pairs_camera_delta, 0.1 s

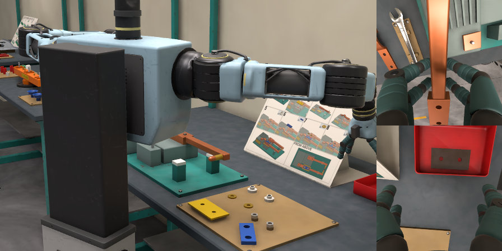R 497 95 1463, 19 90 40, 62 21 -75, 112, tips 19 -73 127, 19 73 127, -19 73 127, -19 -73 127. L -264 -92 1911, 0 96 27, 32 26 -91, 17, tips 19 16 130, 19 -18 131, -19 -18 131, -19 16 131. Base. Camera 611, 1 -96 -27

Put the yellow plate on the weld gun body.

R: position x=-74 y=+5 z=-18 rotation rx=-2.5 ry=-4.1 rz=+3.2 index index_x=+0 index_y=+0 index_z=+0 middle middle_x=+0 middle_y=+1 middle_z=+0 ring ring_x=+0 ring_y=-1 ring_z=+0 | L: position x=+1 y=-5 z=-2 rotation rx=+0.2 ry=+0.0 rz=+0.0 grip=-15 thumb thumb_x=+0 thumb_y=-22 thumb_z=-11 index index_x=+0 index_y=+32 index_z=-18 middle middle_x=+0 middle_y=+32 middle_z=-18 ring ring_x=+0 ring_y=-32 ring_z=-18 | base forward=+0 left=+0 turn_left=+0.0
